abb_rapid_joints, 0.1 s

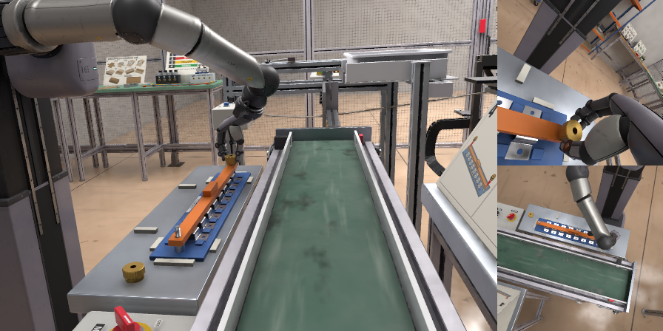R joints 93 15 57 69 -36 -73 -116, 452 4 893, 0 0 -100, -86 51 0, 23, tips 13 21 104, 20 57 105, 5 56 105, -8 36 47. Torso joints 830. Base. Camera 656 -964 1138, -16 95 -26, 99 15 -5
MoveAbsJ [93.2,15.4,56.9,68.8,-36.1,-73.5,-116.0], vmax, fine, tool0;
g_MoveTo 22.7;
Set_thumb [13.3,20.8,104.4];
Set_index [20.1,56.7,105.3];
Set_middle [4.9,55.6,105.1];
Set_ring [-8.4,35.9,46.7];
Set_torso [829.9];
Set_base [0.0,0.0,0.0];

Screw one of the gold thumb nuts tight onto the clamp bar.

MoveAbsJ [95.0,21.0,55.5,76.3,-33.7,-61.6,-104.0], vmax, fine, tool0;
g_MoveTo 7.7;
Set_thumb [13.8,36.6,100.1];
Set_index [18.7,48.3,103.1];
Set_middle [4.8,48.0,102.7];
Set_ring [-8.4,35.9,46.6];
Set_base [0.1,0.0,0.0];
